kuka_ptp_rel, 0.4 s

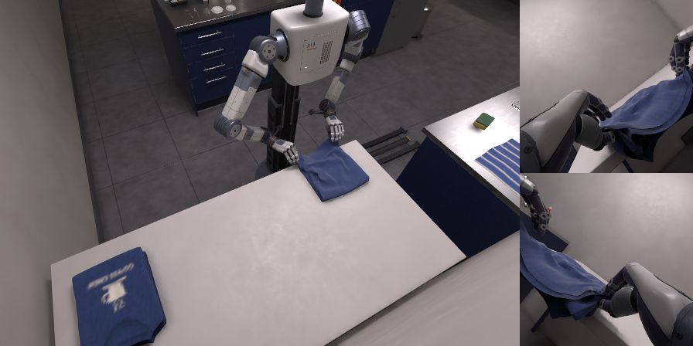R joints 22 42 -120 95 -88 -85 132, 272 -127 41, 70 31 -65, 59 26 76, 2, tips 15 34 126, 21 49 125, 3 52 126, -12 47 122, -28 49 110. L joints -33 33 -45 98 -131 -48 140, 250 104 57, 72 -26 -64, -60 22 -77, 24, tips 15 -27 124, 21 -65 126, 4 -67 125, -13 -65 122, -28 -67 109. Torso joints 862. Base. Camera 1020 -689 1183, -53 25 -81, 43 90 0

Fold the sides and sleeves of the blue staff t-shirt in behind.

R: GRIP(0.0)
L: PTP_REL {A1 0.36, A2 -0.16, A3 -0.41, A4 -1.21, A5 -0.38, A6 -0.79, A7 0.43}
L: GRIP(11.1)
L: SET_thumb({thumb_x 0.5, thumb_y -4.9, thumb_z 0.1})
L: SET_index({index_x 0.0, index_y 5.4, index_z 0.1})
L: SET_middle({middle_x 0.0, middle_y 5.5, middle_z 0.1})
L: SET_ring({ring_x 0.0, ring_y 5.0, ring_z 0.0})
L: SET_little({little_x -0.1, little_y 5.4, little_z 0.0})
